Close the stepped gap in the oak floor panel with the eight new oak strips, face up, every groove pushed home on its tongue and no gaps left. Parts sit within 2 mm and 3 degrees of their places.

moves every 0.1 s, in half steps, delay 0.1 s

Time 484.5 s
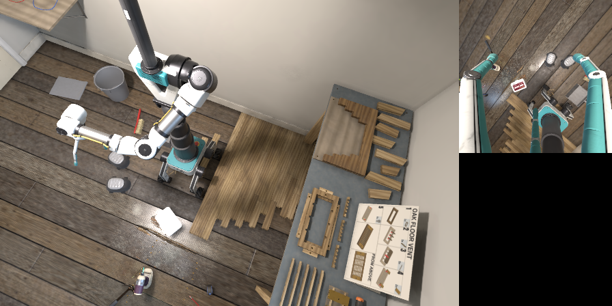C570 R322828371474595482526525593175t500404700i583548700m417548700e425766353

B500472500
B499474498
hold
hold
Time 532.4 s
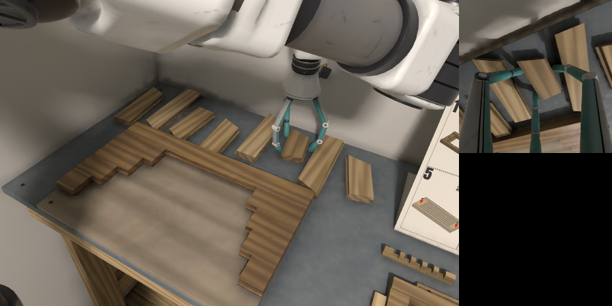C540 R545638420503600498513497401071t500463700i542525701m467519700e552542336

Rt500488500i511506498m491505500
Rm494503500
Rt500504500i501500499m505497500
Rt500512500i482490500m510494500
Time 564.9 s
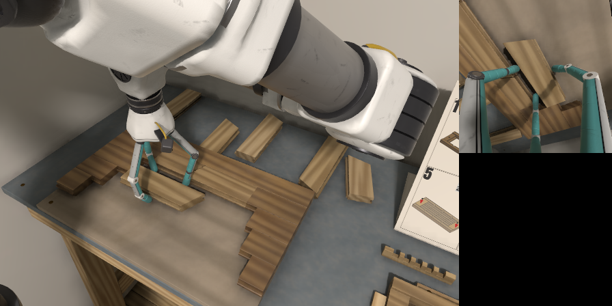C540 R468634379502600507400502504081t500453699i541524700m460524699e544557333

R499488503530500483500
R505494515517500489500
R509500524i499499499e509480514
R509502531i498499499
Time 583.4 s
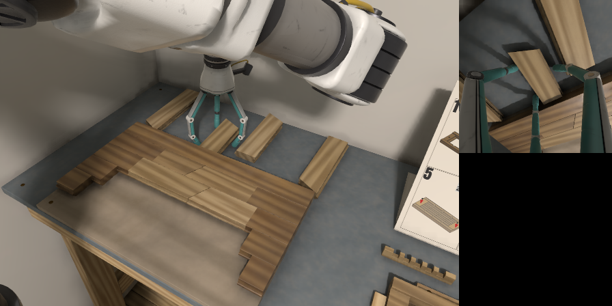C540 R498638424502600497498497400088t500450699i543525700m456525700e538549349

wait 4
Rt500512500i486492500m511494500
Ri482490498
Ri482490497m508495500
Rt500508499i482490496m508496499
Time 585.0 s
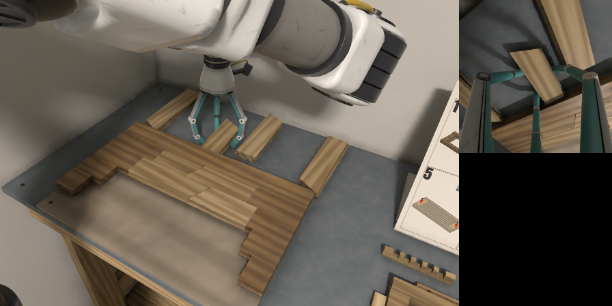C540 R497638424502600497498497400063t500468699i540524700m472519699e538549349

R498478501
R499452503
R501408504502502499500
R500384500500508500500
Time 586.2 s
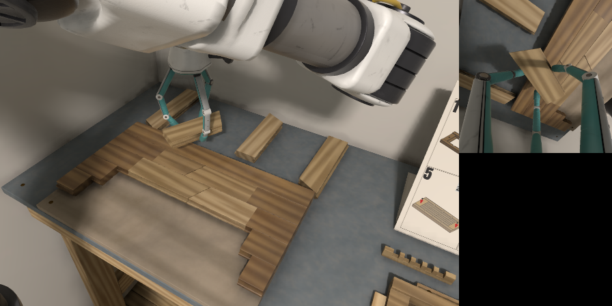C540 R482619407501600497442498419063t500468699i541523700m473520699e543547345

R439514426498574501500
R435512428498572501500
R434512428498572501500
R432514425498572501500
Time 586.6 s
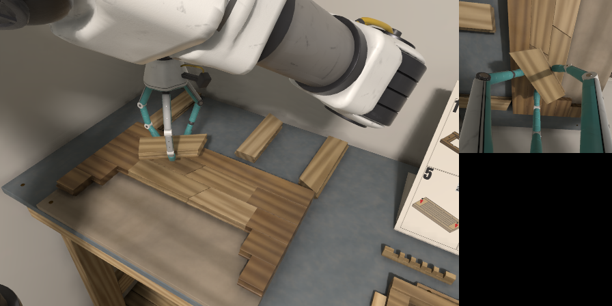C540 R471621395499600496413497451063t500468699i541523700m473520699e542552342

R431516423500572500500
R433518422500570500500
R437522425500556500500
R444524433498540501500
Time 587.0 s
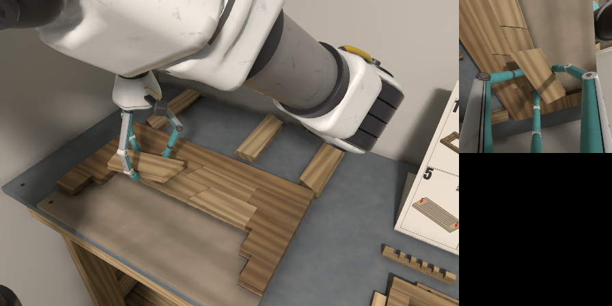C540 R459624382497600497400497491063t500468699i541523700m473520699e538560339

R458524449498522501500
R473524467
R486518484
R493510492500500500500
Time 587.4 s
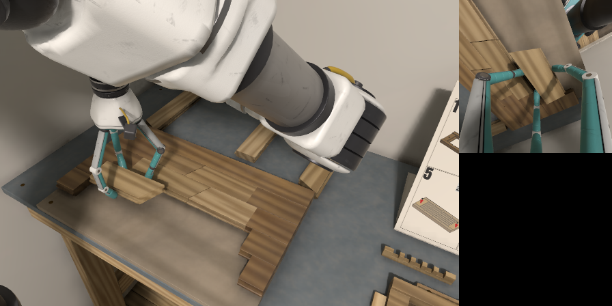C540 R453628374497600497400497504063t500468699i541523700m473520699e534566337

hold
hold
hold
R500510500500502500500
R503520501500504500500
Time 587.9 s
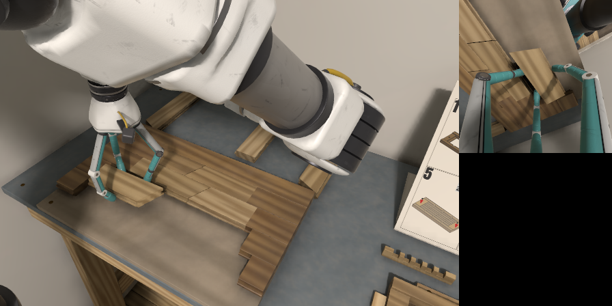C540 R452628373497600497400497504063t500468699i541523700m473520699e533567336

R503534501
R502538499
R497534499
R496524499
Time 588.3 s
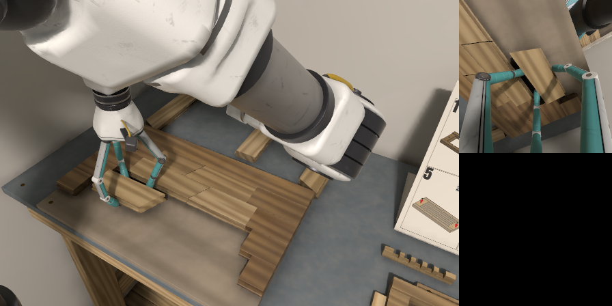C540 R453633374497600497400497506063t500468699i541523700m473520699e533568335

R492514503502500499500
R489508504
hold
hold
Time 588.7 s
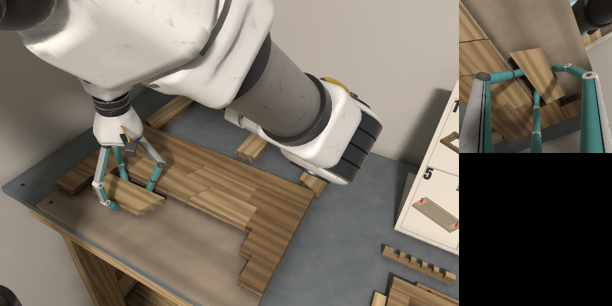C540 R452636374497600498400497506063t500468699i541523700m473520698e533569334

hold
Rt500488500i499501499m488507500
Rt500483500i498502498m485509500
Rt500482501i497502498m484510501
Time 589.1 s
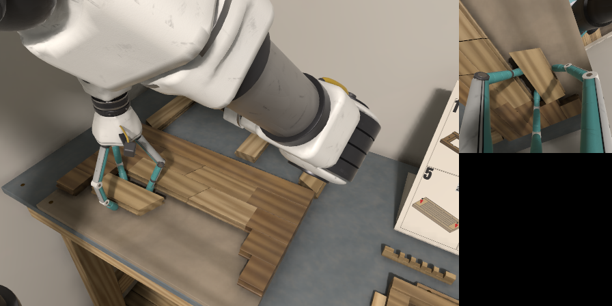C540 R452636374497600498400497506072t500461699i541523700m467523699e532569335

Rt500491500m488507499
Rt500503500i499500500m499500500
Rt500507500i500499502m505496500
Rt500507500i501499501m510493500
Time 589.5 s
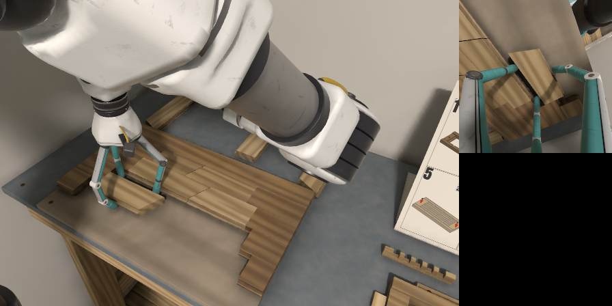C540 R452636374497600498400497506086t500452699i539525698m456530699e532569335

Rm505497500
Rm501500500
hold
Rm499501500
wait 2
R494494496512498493500
R491486493526496484500
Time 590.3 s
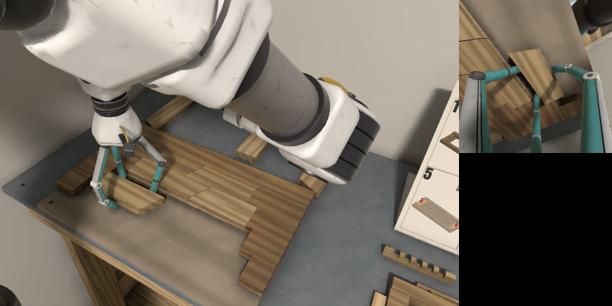C540 R452636374497600498400497506078t500456699i540524699m462526699e532569335

R489482487539496477500
R490484489539498477500
R496490499530500483500m499500500e490494521
R503494514517502489500
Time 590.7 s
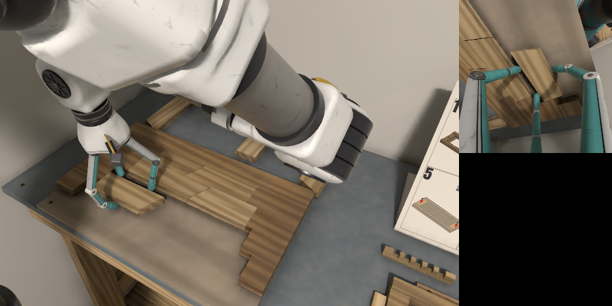C540 R451633374507599516400507504079t500456699i541524699m462526699e530570335

R510498528i500499500
R512502532
R510502528i499498501
R508502523i498498501
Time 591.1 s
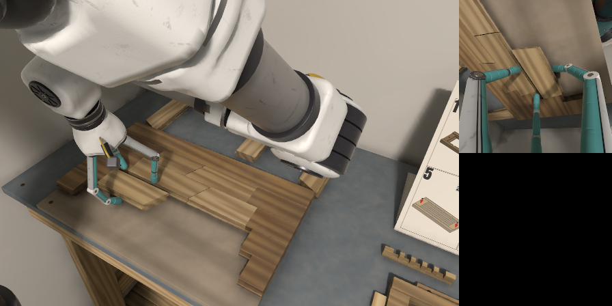C540 R453632379512597523401511506079t500456699i541524699m461526699e530569337

Ri497498501
R503502509502500499500i493498500
Ri488496499
Ri485495498
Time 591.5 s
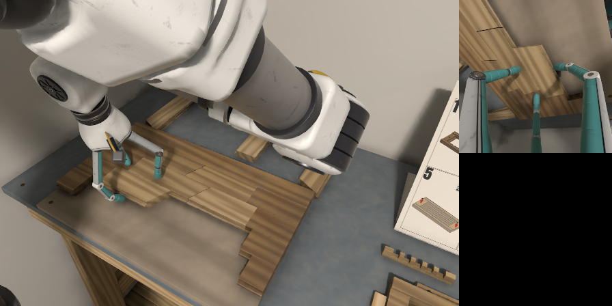C540 R454632381512597523401511505083t500456699i546525700m461526699e530568338

Ri482494498
R499502503t500494501i498499500m496499501
R494500494t500493501i499499500m495499501
R486494484t500495500
R484476478i496498500
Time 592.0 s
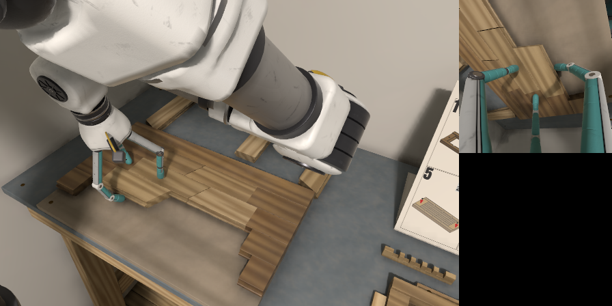C540 R454632381512597523401511505089t500450700i546526700m457525700e530568338

R492454484500498500500i498500500
R530438502490488502500i500500499
R573438518478476504500i501500500
R613456529470460506500i501500500
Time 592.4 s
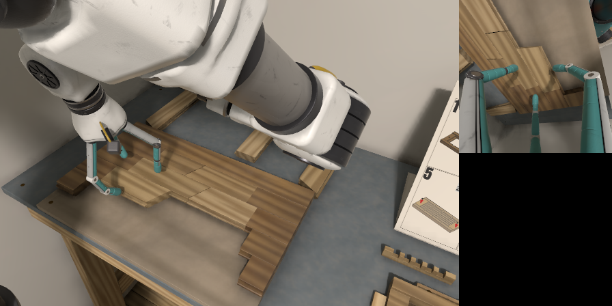C540 R455624379511597521401511501088t500450699i543525699m456525700e531567339

R630478536465448509500
R635494538467440510500
R635500543470436511500
R638502541480432509500
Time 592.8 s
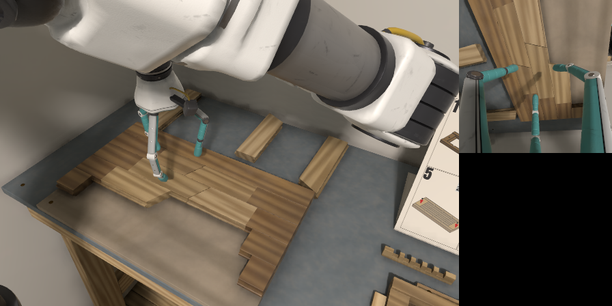C540 R477620383503600503405503470088t500450699i544525700m456525700e548552332

R643502542489428506500
R644504539496426501500
R642506540500426500500
R640506540499426498500
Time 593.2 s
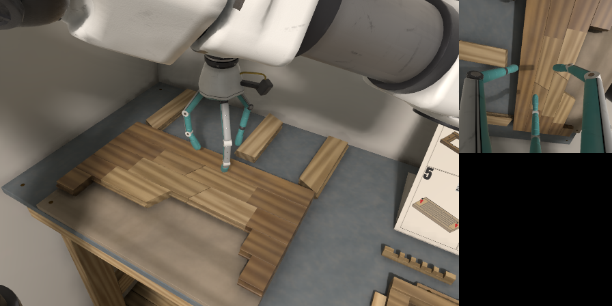C540 R502620389499600496425497434088t500450699i544525700m456525700e557540324

R640504540502426499500
R640500539502426499500
R640500534502426499500
R641502532502430499500
